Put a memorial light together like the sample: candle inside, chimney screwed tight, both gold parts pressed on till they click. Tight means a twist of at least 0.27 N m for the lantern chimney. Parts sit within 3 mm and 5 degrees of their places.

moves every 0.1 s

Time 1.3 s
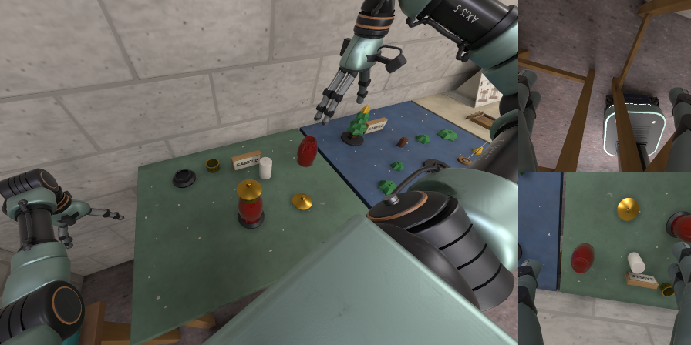C549 R553562354500600500419500442126t500425646i512574647m488574647e611534309 L365650316500600500581500558126t500575645i512426647m488426647e411598251 E464549

R500499498 L500499499
R500497498e500496499 L500497499
R501492498e500493500 L500492499e500492501
R501486498e500487500 L500486498e500486500
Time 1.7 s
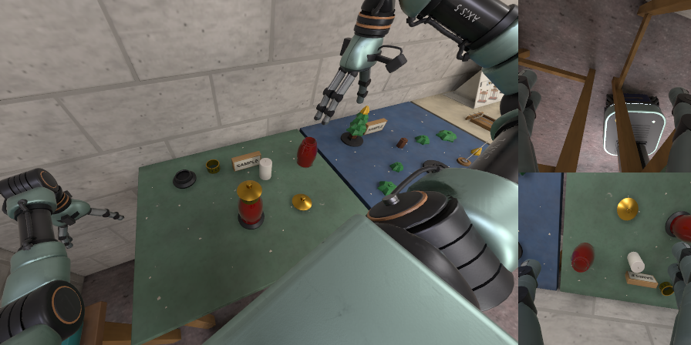C549 R553561354499600500419500442126t500425646i512574647m488574647e611535309 L365650316500600500581500558126t500575645i512426647m488426647e411599251 E464549

R500480498e500476498 L500479498e500480500
R500474498e499465495 L500474498e499476501
R500471497e499459492 L500471499e499475501
R500475498e499470496 L500475499e499477501
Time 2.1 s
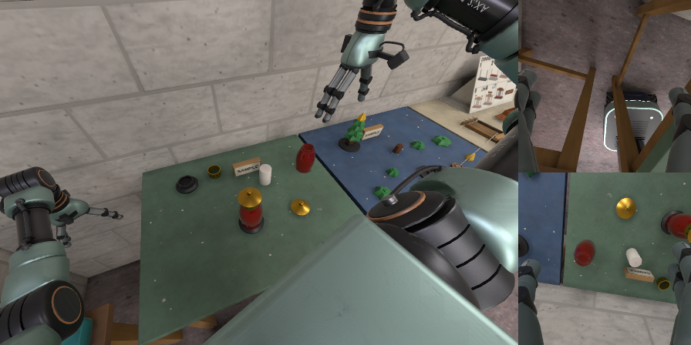C549 R553560354500600500419500442126t500425646i512574647m488574647e611531307 L365648317500600500581500558126t500575645i512426647m488426647e411599251 E464549

R500479498e500478500 L500479499e500478501
R500479499e500479500 L501480499e500478501
R500478499e500476499 L501478499e500477501
R500477498e500477500 L500477498e499477500
